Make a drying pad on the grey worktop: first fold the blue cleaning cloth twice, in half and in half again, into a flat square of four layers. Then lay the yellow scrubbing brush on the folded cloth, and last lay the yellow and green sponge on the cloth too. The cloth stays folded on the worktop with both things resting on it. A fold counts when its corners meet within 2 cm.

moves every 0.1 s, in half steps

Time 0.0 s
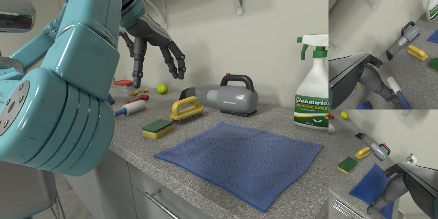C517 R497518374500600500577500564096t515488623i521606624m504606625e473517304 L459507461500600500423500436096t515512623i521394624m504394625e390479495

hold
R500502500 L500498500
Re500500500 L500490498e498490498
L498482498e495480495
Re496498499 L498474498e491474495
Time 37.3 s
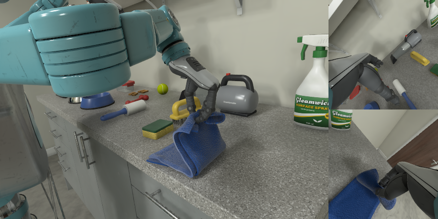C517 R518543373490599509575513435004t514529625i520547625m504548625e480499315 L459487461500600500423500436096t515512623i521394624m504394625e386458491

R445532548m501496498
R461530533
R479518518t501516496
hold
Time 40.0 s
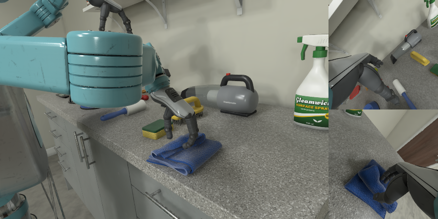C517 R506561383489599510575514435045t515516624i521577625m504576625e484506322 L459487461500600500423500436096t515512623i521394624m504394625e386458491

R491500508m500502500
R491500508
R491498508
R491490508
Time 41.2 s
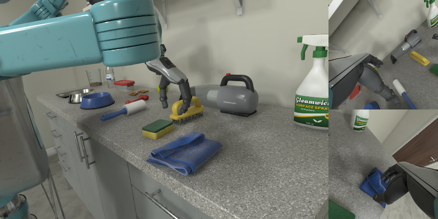C517 R505543400491599507573511433047t515516624i521577625m504578625e489495338 L459487461500600500423500436096t515512623i521394624m504394625e386458491

R527498607495508495500e512456616 L500500502
R526498605497506494500e499448622
R525500607497506494500e487448624
R527502607495508495500e475458628
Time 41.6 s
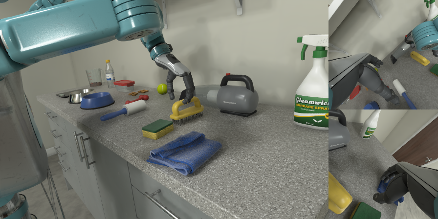C517 R511542422495600504570506428047t515516624i521577625m504578625e489484364 L459487461500600500423500436096t515512623i521394624m504394625e386458491

R527502609495508495500e467484623
R529498607497506492500
R526500601497506494500
R519504584497504496500
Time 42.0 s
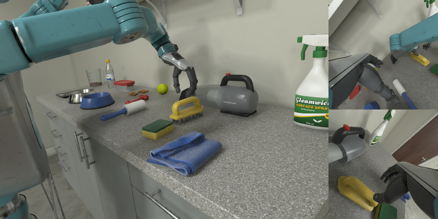C517 R516542444498600500566501425047t515516624i521577625m504578625e480484391 L459487461500600500423500436096t515512623i521394624m504394625e386458491

R513504563499502496500
R507504531
R504502510
R502502500500500500500
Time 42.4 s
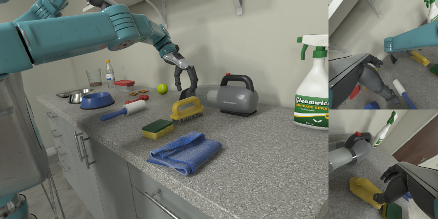C517 R518542450500600500565500424047t515516624i521577625m504578625e474488401 L459487461500600500423500436096t515512623i521394624m504394625e386458491

hold
hold
R496502466502498500500t500505500i500496500m500495500
R492504430502496502500
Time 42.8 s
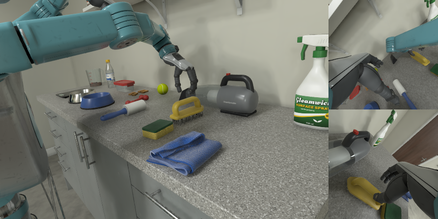C517 R517543445500600501566500425042t515518624i521575625m504575625e476487398 L459487462500600500423500436096t515512623i521394624m504394625e386458491

R489504402503496504500i500496500m500496500e559468384
R486504395503494504500t501506499i500497500m500498499e550476376
R483504391503494504500t500501500i500499500m500499500e539484375
R485506389503494506500t500504500i500498500m500498500e528490379
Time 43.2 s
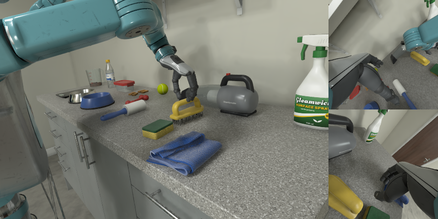C517 R514544424498600503569503428035t515523624i521572625m504572625e487482373 L459487461500600500423500436096t515512623i521394624m504394625e386458491

R487508389503494506500t500498500i500500501m500500501
R485512389503494506500
R485518391503494504500t500498500i500501500m500501500
R486526395503494504500
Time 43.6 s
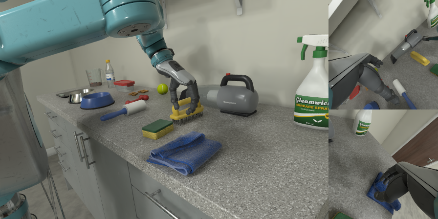C517 R511547401495600506573507432036t515521624i521572626m504572626e490483347 L459487461500600500423500436096t515512623i521394624m504394625e386458491

R486534397501494504500
R487538403501494504500
R489534423501496504500
R491526447501496504500
